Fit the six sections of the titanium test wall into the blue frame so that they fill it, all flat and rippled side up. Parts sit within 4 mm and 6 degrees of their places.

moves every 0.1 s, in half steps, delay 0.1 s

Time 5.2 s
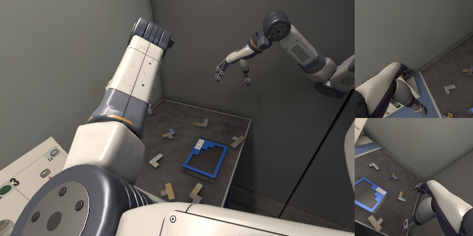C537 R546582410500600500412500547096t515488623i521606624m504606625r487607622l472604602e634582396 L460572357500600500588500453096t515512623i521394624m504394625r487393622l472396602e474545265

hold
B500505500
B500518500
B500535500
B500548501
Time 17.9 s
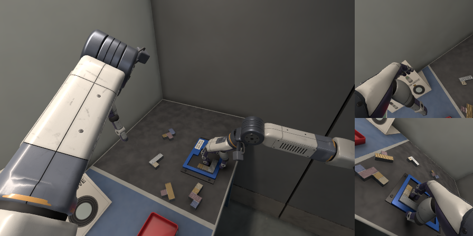C537 R524646363498600498411499546043t515516624i524574626m506574625r490541561l478540555e625605328 L447572333500600500589500453096t515512623i521394624m504394625r487393622l472396602e462545241

R466464507500506500500r500501503l500500502
R438472512500508500500r500500502
R417486517500512500500t500501500r500500502
R396494522502514499500l501500501
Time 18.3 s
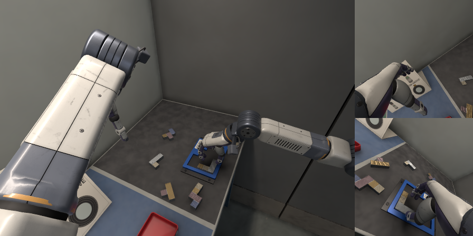C537 R517640365498600499413499550040t515518624i524574626m506574625r490541564l478540558e614608330 L447572333500600500589500453096t515512623i521394624m504394625r487393622l472396602e462544241

R385498524500516497500r500499501
R378498525500516497500r500499501e375504534
R378498525502516499500l500499501e384488554
R379498526502516499500e391478557
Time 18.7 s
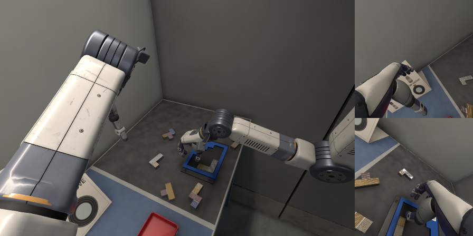C537 R495640369499600499419500558040t515519624i524574626m506574625r490540566l479540559e591610335 L447572333500600500589500453096t515512623i521394624m504394625r487393622l472396602e462545241

R382500527500516500500e390472545
R388510522500516500500e397466545
R402518520502514499500e413464544
R428522516503510500500e436470530
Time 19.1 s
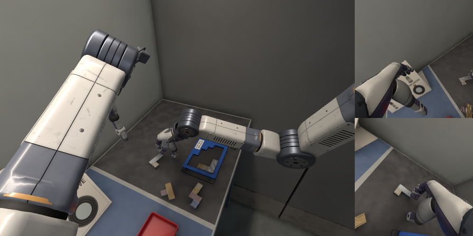C537 R474641374500600499425501566040t515519624i524574626m506574625r490540566l479539559e571604344 L447572333500600500589500453096t515512623i521394624m504394625r487393622l472396602e462545241

R450520513501506502500e456476521
R476516504e482486515
R491510501e494490516
Re502496510
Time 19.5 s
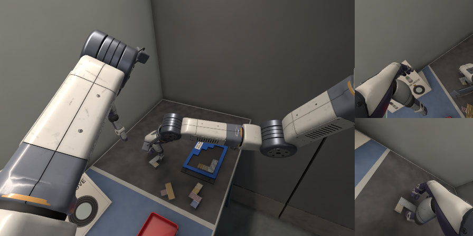C537 R465644376500600500428500569040t515519624i524574626m506574625r490540566l479539559e565600348 L447572333500600500589500453096t515512623i521394624m504394625r487393622l472396602e462545241

hold
hold
hold
R500514500t500505500i500494500m500495500
R499526498
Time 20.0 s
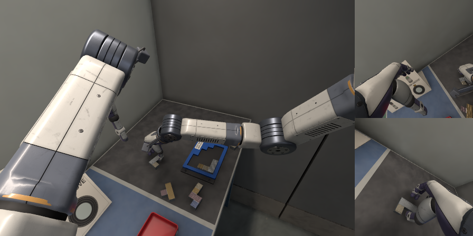C537 R465645376500600500428500569040t515519624i524574626m506574625r490540566l479539559e566600348 L447572333500600500588500453096t515512623i521394624m504394625r487393622l472396602e462544241

R499532498t500505500i500494500m500495500
R499522498502500499500t500504500i500494500m500495500
R500514497t500504500i500494500m500495500
Rt500504500i500494500m500495500
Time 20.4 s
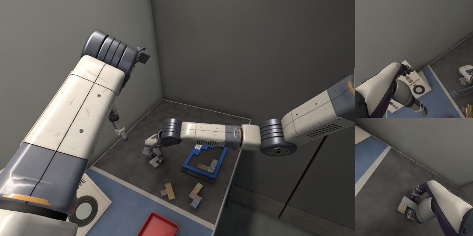C537 R465650376500600500428500569027t515525624i524566626m506567625r490540566l479539559e565600347 L447572333500600500589500453096t515512623i521394624m504394625r487393622l472396602e462544241

Rt500504500i500494500m500495500
Rt500505500i500498500m500495500
Rt500505500i500500499m500494500
Rt500504499i499495499m500497499
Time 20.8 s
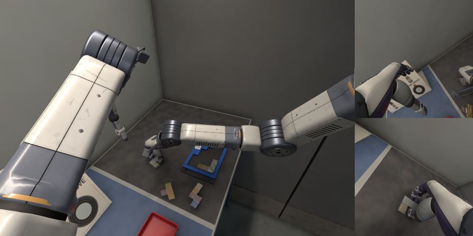C537 R465650376500600500428500569019t515528625i524563626m507562626r490540566l479539559e565600347 L447572333500600500589500453096t515512623i521394624m504394625r487393622l472396602e462544241

Rt501515495i498489496m499493496r500501498l500500498
Rt502525491i498484495m499488494r500500497l501500497
Rt503528489i498484494m499487493
R500498500t503528489r500500497l501501497
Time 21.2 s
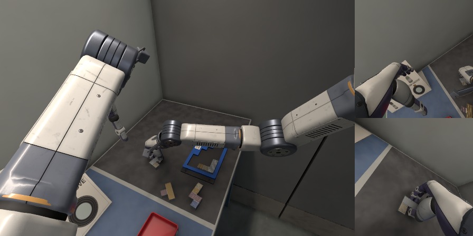C537 R465650375500600500428500569016t515530624i524560625m506561625r490540564l479539557e565600347 L447572333500600500589500453096t515512623i521394624m504394625r487393622l472396602e462544241

R500494500r500500497
R500486500r500500497l500500498
R500478500m499487494r500500497l500500498
R503470500500496500500
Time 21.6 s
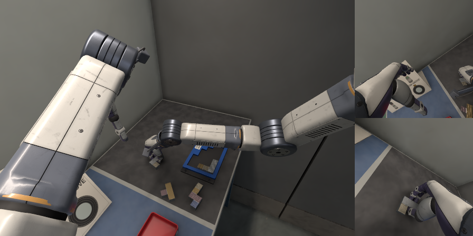C537 R465648375500600500428500569015t515530624i525560625m506561625r490540560l479540554e565600347 L447572333500600500589500453096t515512623i521394624m504394625r487393622l472396602e462544241

R510464500500486500500r500501497l500501498
R521462502500472500500
R532464504500456500500
R542474505500444500500i496484494r499501498l500501499
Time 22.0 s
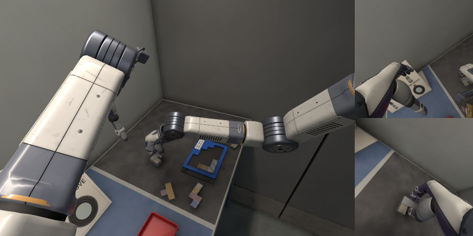C537 R468642376500600501418500557015t515530624i525560625m506561625r490541558l479541552e571600352 L447572333500600500589500453096t515512623i521394624m504394625r487393622l472396602e462544241

R548486506498434501500
R551496503498428501500
R552498505498426501500r500502499l500501499
R552498505500424500500
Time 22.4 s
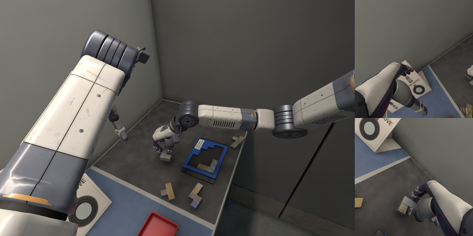C537 R477640376500600501401500517015t515530624i523560626m505561625r490542556l478542551e583595364 L447572333500600500588500453096t515512623i521394624m504394625r487393622l472396602e462545241

R552498505499426498500
R552500505497424500500
R552498505498426501500
R551500506498426501500
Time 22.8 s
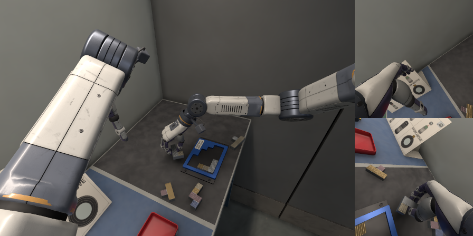C537 R487640377500600501405500469015t515530624i523560626m505561625r490543556l478542551e589588374 L447572333500600500589500453096t515512623i521394624m504394625r487393622l472396602e462545241

R552500505500426500500
R551500506499424498500
R552498505499426498500
R551498503497424500500
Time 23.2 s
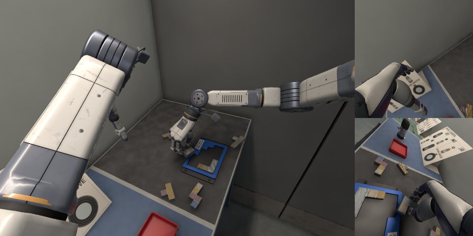C537 R496640378500600501430500429015t515530624i523560626m505561625r490543556l478542551e589583378 L447572333500600500589500453096t515512623i521394624m504394625r487393622l472396602e462545241

R551500503497426500500
R552500505500424500500
R552500505500426500500
R552498505500426500500
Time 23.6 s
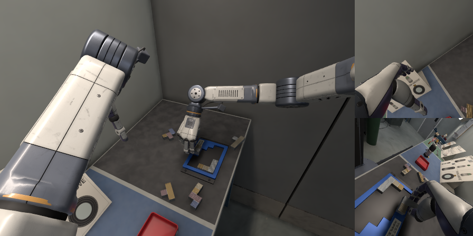C537 R506640378499600500471500404015t515530624i523560626m505561625r490543556l478542551e586580380 L447572333500600500589500453096t515512623i521394624m504394625r487393622l472396602e462544241

R552500505499426498500
R552500505500424497500
R552500505500424497500
R552498505500426497500
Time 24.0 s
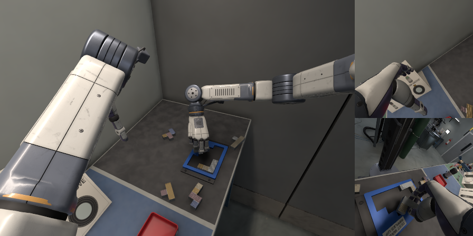C537 R516640379499600500519500402015t515530624i523560626m505561625r490543556l478542551e584578381 L447572333500600500589500453096t515512623i521394624m504394625r487393622l472396602e462544241

R552498505502426499500
R551500503502426499500e501478516
R549500504502426499500e501462526
R548500506499430498500e503456529
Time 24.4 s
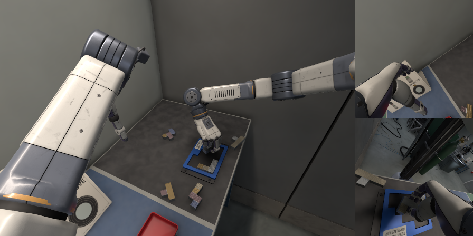C537 R525640380499600500562501422015t515530624i523560626m505561625r490543556l478542551e584574384 L447572333500600500589500453096t515512623i521394624m504394625r487393622l472396602e462545241

R544504503499438498500e506458525
R537508501499450498500e505470518
R528512502502462499500
R516512501500476500500
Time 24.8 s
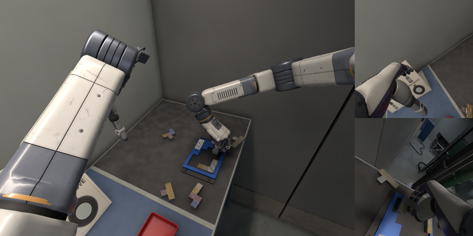C537 R533642380500600499585500448015t515530624i523560626m505561625r490543556l478542551e585568388 L447572333500600500589500453096t515512623i521394624m504394625r487393622l472396602e462545241

R506508501
hold
R500500500
hold
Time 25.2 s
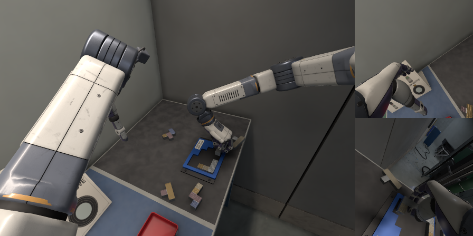C537 R534643381500600499588500452015t515530624i523560626m505561625r490543556l478542551e585568388 L447572333500600500589500453096t515512623i521394624m504394625r487393622l472396602e462545241

Rt502528489i498484494m500488495
hold
Rl501498502
hold
hold
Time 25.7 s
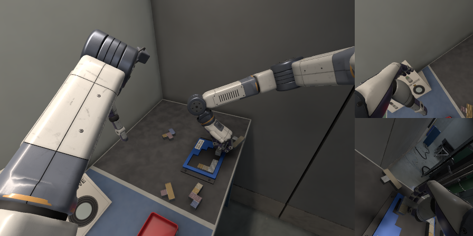C537 R534643381500600499588500452015t514530624i523560626m506561625r490543556l478541551e585568388 L447572333500600500589500453096t515512623i521394624m504394625r487393622l472396602e462545241

Rm499487494l501498502
Rt504527489
Rl502498502
hold
hold
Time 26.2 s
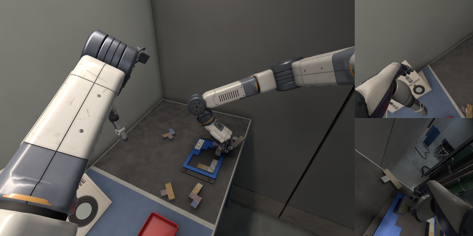C537 R534643381500600499588500452015t514530624i523560626m505561625r490543556l480538554e585568388 L447572333500600500589500453096t515512623i521394624m504394625r487393622l472396602e462545241

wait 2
R500504500502502496500
R498508501504506492500
R498510501
R498510501
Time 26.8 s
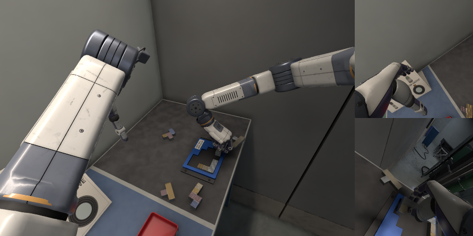C537 R534644381503600501586498450015t514530624i523560626m505561625r490543556l480538554e583569387 L447572333500600500589500453096t515512623i521394624m504394625r487393622l472396602e462545241

R500510500
R500512500
R500510500
R500508500
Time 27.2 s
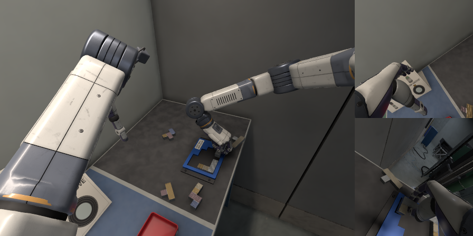C537 R533646381503600501586498450015t514530624i523560626m505561625r490543556l480538554e582570387 L447572333500600500589500453096t515512623i521394624m504394625r487393622l472396602e462545241

R500506500
R500504500
hold
R500502500
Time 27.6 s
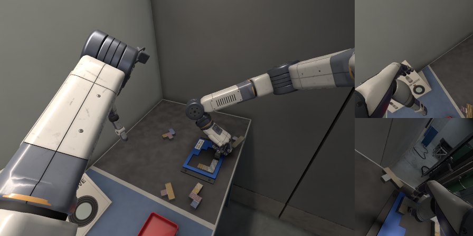C537 R533647381503600501586498450015t514530624i523560626m505561625r490543556l480538554e582570386 L447572333500600500589500453096t515512623i521394624m504394625r487393622l472396602e462545241

hold
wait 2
R503498500
hold
R505500504500498500500
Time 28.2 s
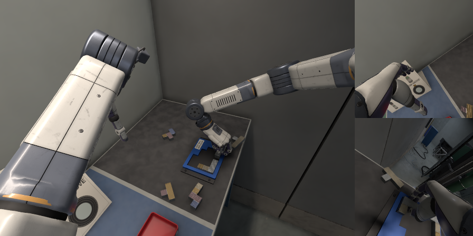C537 R534647381503600501586498450015t514530624i523560626m505561625r490543556l480538554e583570386 L447572333500600500589500453096t515512623i521394624m504394625r487393622l472396602e462545241

R504502502
R504502502
R503500500
hold
